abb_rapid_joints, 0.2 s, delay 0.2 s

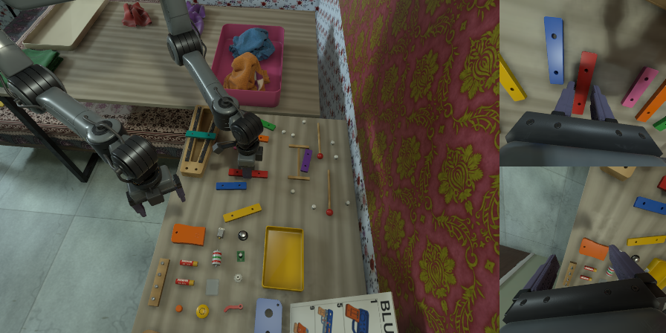R joints 28 -15 -26 66 0 -98 29, 533 32 945, 0 0 -100, 0 100 0, 94. L joints 6 0 5 82 18 -88 38, 461 307 825, 0 0 -100, -87 49 0, 32. Torso joints 567. Base. Camera 928 108 1618, -50 22 -84, 41 91 0
T_ROB_R: MoveAbsJ [28.1,-14.9,-25.6,66.0,0.0,-97.5,29.4], vmax, fine, tool0;
T_ROB_R: g_MoveTo 94.0;
T_ROB_L: MoveAbsJ [6.4,0.1,5.4,81.7,17.9,-88.0,37.6], vmax, fine, tool0;
T_ROB_L: g_MoveTo 31.9;
Set_torso [567.3];
Set_base [0.0,0.0,0.0];

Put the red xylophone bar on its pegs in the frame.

T_ROB_L: MoveAbsJ [6.7,-0.2,5.6,80.6,18.0,-87.0,37.9], vmax, fine, tool0;
Set_base [-0.2,0.0,0.0];
